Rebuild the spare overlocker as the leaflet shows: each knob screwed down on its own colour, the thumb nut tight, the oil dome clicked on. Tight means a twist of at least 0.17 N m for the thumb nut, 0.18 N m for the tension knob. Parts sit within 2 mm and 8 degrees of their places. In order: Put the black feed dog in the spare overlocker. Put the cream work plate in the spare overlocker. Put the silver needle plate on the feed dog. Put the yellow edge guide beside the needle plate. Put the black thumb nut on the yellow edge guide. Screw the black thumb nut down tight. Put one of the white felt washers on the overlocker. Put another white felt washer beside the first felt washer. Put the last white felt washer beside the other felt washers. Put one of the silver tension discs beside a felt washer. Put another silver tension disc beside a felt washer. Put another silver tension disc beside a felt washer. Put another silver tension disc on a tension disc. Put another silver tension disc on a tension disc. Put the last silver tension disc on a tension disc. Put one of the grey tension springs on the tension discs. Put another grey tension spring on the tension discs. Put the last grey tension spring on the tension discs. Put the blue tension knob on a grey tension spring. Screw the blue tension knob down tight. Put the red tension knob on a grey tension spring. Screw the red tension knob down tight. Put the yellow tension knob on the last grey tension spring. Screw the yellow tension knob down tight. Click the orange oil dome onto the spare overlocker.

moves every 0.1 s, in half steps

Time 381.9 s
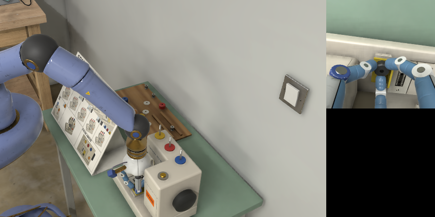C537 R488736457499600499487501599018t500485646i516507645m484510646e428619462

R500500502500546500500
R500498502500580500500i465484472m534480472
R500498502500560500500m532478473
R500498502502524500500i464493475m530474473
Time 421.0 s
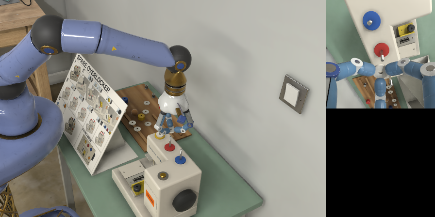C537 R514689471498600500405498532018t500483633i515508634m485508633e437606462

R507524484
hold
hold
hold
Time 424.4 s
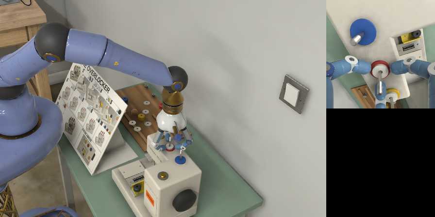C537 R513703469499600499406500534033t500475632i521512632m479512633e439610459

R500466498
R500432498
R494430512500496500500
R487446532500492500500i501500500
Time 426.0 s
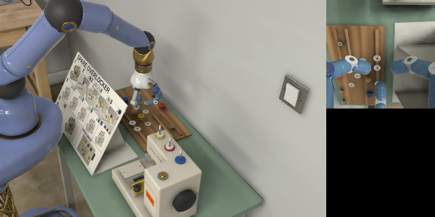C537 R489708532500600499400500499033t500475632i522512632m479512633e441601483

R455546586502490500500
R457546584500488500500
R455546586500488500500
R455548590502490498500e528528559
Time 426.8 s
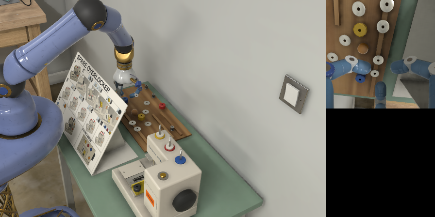C537 R470730570500600498402500482033t500475632i522512632m479512633e452613511

R455558576502488500500
R457562570502488498500
R470566553502490498500
R483562533500492498500
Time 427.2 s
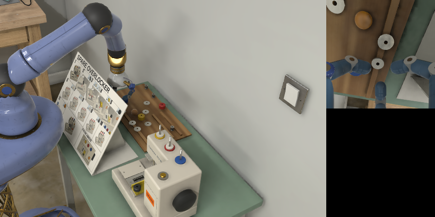C537 R462745584500600499403500474033t500475632i522512632m479512633e454624526

R493538516
hold
R500498500502500500500
hold
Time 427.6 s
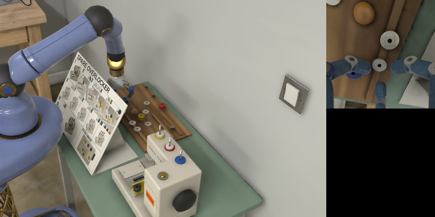C537 R461748585501600499404500473033t500475632i522512632m479512633e455627530

hold
R502512500
R504524500
R504522500
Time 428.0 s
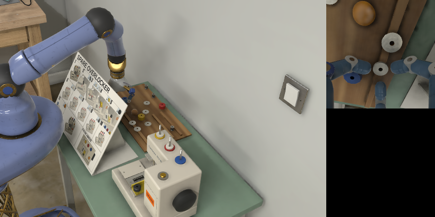C537 R462751586500600499404500473033t500475632i522512632m479512633e455629530

R502514498
hold
hold
Rt500503500i498499500m503498500
Rt500505500i496498500m505497500
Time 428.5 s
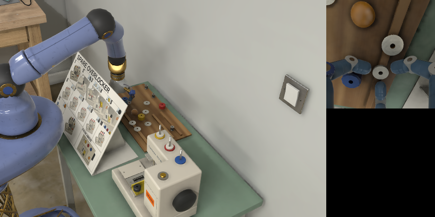C537 R462752585501600499404500473032t500476632i522512632m479512633e456630531

Ri496498500
Rt500504500i496498500m505497499
Rt500503500i496498500m505497499
Rt500503500i496498500m505497500
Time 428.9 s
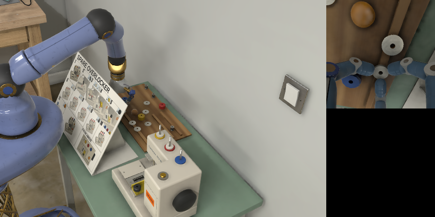C537 R462752585501600499404500473021t500482632i517510632m485509632e456630531

Rt500503500i496498500m504498500
Rt500499500i499500500m501500500
Rt500501498i497498497m503498497
Rt500503497i494496495m506497495
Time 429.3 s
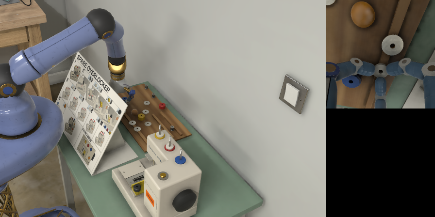C537 R462752585501600499404500473018t500482633i516509633m487508633e456630531

Rt500505497i493496495m507496495
hold
hold
R502494500
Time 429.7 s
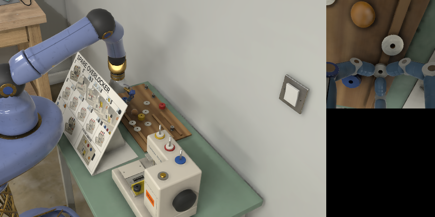C537 R462752585501600499404500473018t500482632i516509632m487507633e456630531

R502488500
R502484500
R500484500
R500486500
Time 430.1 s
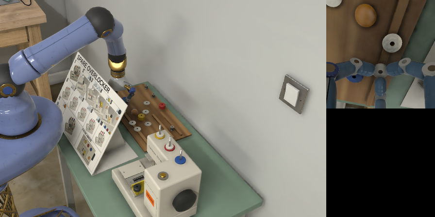C537 R462749585501600499404500473018t500482632i516509632m487507633e455628530

R500488500
R500492500
hold
hold
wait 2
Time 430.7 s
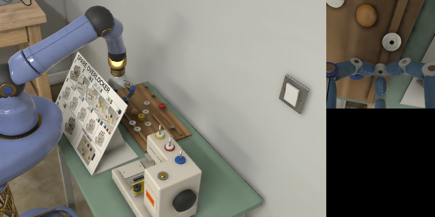C537 R462747585501600499404500473018t500482632i516509632m487507633e455627529

R515482473500502500500
R530462443500508500500
R539452423500510500500
R543450418500510500500e501460420
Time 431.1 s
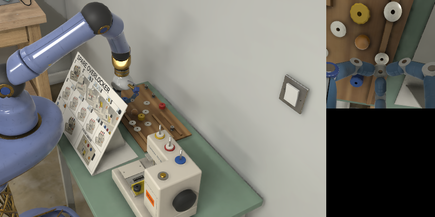C537 R469739573501600500402501478018t500482632i516509632m487507633e455621520

R545446414500512500500
R543442416498512502500
R539440417498512502500
R539440417500512502500
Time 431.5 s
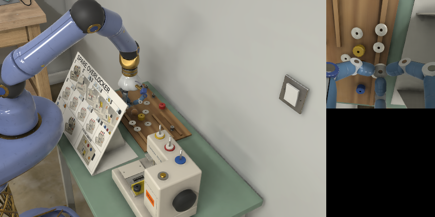C537 R478726554501600500401501487018t500482632i516509632m487507633e452611502

R541444418500510500500
R545448418498510500500
R543448418498512502500
R543446416500512502500
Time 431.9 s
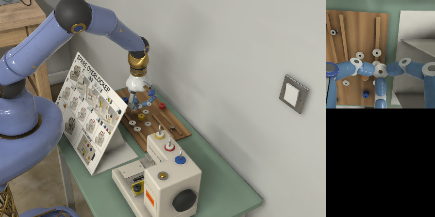C537 R487714536501600500400500496018t500482632i516509632m487507633e445604488

R543444414500512500500
R543444414498512500500
R543446414498512500500
R543446414498512500500
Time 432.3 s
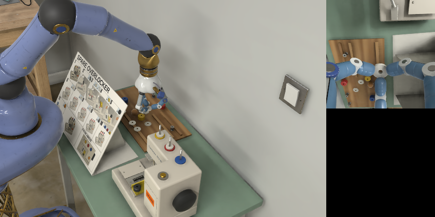C537 R496702516501600499400501505018t500482632i516509632m487507633e438600478

R544448408498512502500
R544450404500512502500
R544452406500514500500e489506464
R542452408498514500500
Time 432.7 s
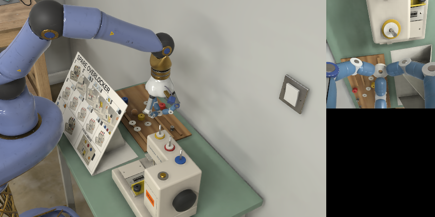C537 R506691495500600500401500515018t500482632i516509632m487507633e434600470

R538458407498512500500
R536466407498512500500
R538476405500512500500
R542486406500512500500
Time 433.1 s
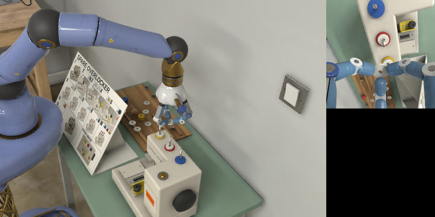C537 R514684474500600500403500524018t500482632i516509632m487507633e435603464

R542500402498514500500
R540512407498514500500
R529528435498512498500
R517540463498510498500
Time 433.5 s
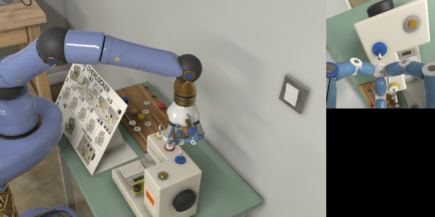C537 R521688457500600500406500533018t500482632i516509632m487507633e440611458

R507528486
hold
R500500500
hold
hold
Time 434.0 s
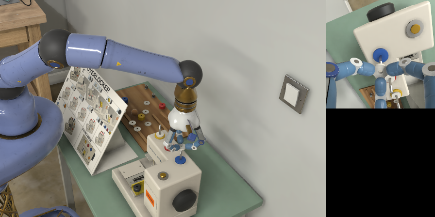C537 R521690456500600499406501534018t500482632i516509632m487507633e442613457

R498504502
R498508502502500498500
R500514500
R502518500
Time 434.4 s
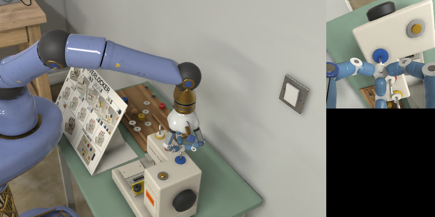C537 R521692456501600500406501534018t500482632i516509632m487507633e441613457

R502526502
R502536500
R500540500t500506496i494496496m506496496
R500540502
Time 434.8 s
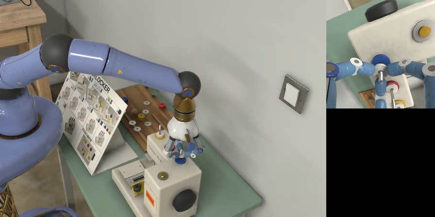C537 R521700456501600500406501534018t500482632i516509632m487507633e443616456

R500526502
R500510502t500504497i495497497m505497497e500508492
Rt500501499i498499499m502499499e500506494
Rt500499500i501500500m499500500
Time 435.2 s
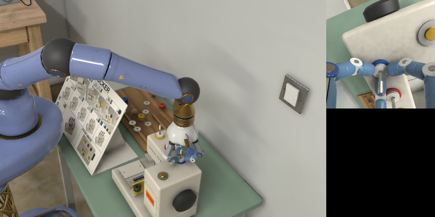C537 R521703456501600500406501535018t500482632i516509632m487508633e443617455

Rt500498500i501501500m499501500
Rt500497500i502501500m497501500
Rt500497500i502502500m497502500
Rt500495500i505503500m493504500
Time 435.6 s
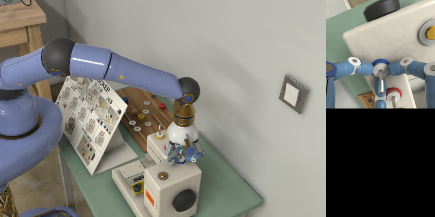C537 R522703457501600500406501534023t500479632i518510632m485509632e443617455

Ri504502500
Rt500498500
hold
R500500500
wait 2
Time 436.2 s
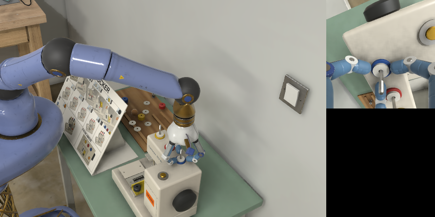C537 R522703457501600500406501534033t500476632i521512633m479512633e443617455

hold
R502466500
R506434502
R499430516
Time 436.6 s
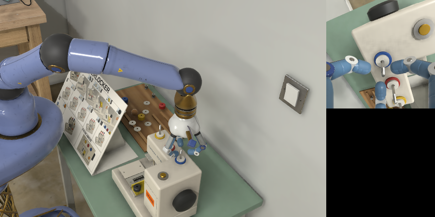C537 R522694457501600500406501535033t500476632i521512633m479512633e442615456

R493442538500502500500t500498500i502501500m498501500
R483460567500504502500
R476480595500504502500i501501500
R478496607
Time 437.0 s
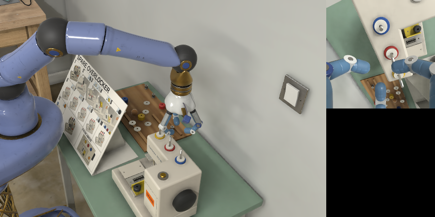C537 R519687474501600499407501537036t500474632i523513633m477513633e440608463

R478504609500504500500
R476516609
R474526609
R474534607e515498533
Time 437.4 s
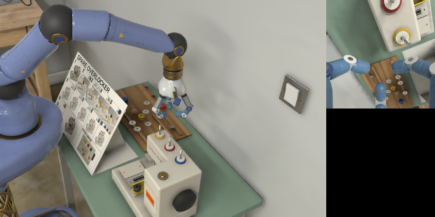C537 R513691498501600499408502538037t500474632i523513633m477513633e440604472

R476538605
R476540599
R476540597
R480542593
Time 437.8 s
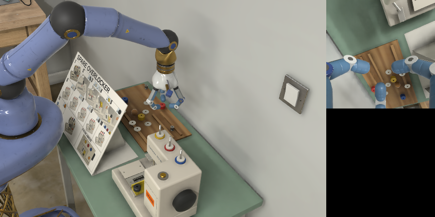C537 R509700520501600499408501538037t500474632i523513633m477513633e444605480

R482546593500498502500
R482546597
R480546601
R478542599502498498500
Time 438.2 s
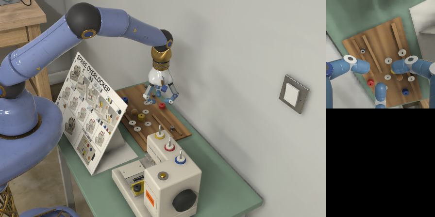C537 R505711542500600499407501537037t500474632i523513633m477513633e451610492

R478538597
R478540593
R478544591
R478548591500498500500
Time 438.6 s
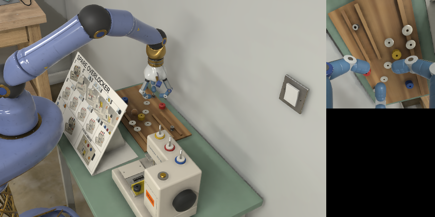C537 R500720562500600499407501536037t500474632i523513633m477513633e456617506

R476548593
R478552595e513554567
R480560595
R481568587502498500500
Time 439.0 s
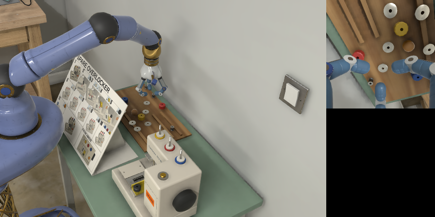C537 R496733583499600498407500536037t500474632i523513633m477513633e459629522

R481572577
R484572557502498498500
R489568536
R495542516
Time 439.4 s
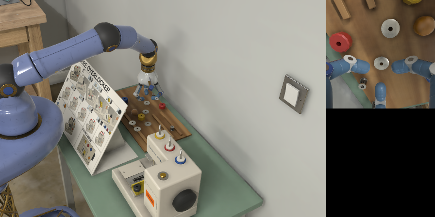C537 R492748594499600499406500534037t500474632i523513633m477513633e459643534

hold
R500500498
hold
hold
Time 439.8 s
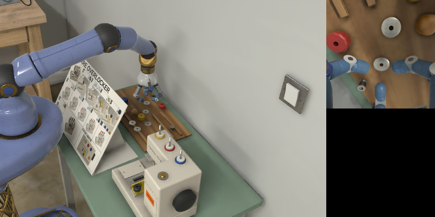C537 R493749595500600499406500534037t500474632i523513633m477513633e459644534

R500510500
R498522500
R498522500
R500516500
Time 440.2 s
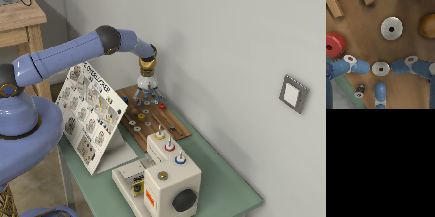C537 R492753595500600499406500534037t500474632i523513633m477513633e459646535

R500512500
R500510500
hold
hold
Rt500503500i498498500m503499500
